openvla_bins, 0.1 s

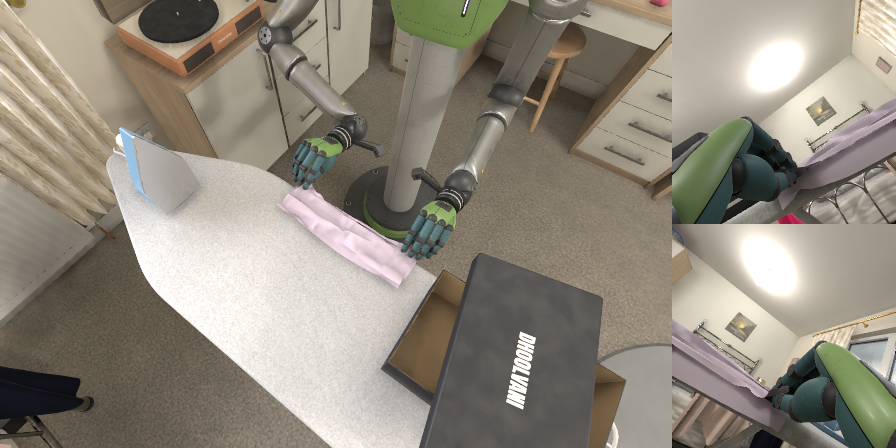R -72 -96 831, -54 84 5, -28 -12 -95, 0, tips 14 41 125, 21 50 126, 4 46 125, -13 47 122, -28 49 109. L 156 53 749, -54 84 3, 25 13 96, 0, tips 15 -40 125, 22 -51 126, 4 -47 126, -12 -47 122, -27 -49 109. Camera 1588, -2 -46 -89

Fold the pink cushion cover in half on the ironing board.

128 127 127 128 128 128 0 128 120 130 128 135 129 128 133 128 128 132 128 128 133 128 128 127 127 128 128 128 5 128 135 130 128 122 129 128 123 129 128 124 128 128 123 128
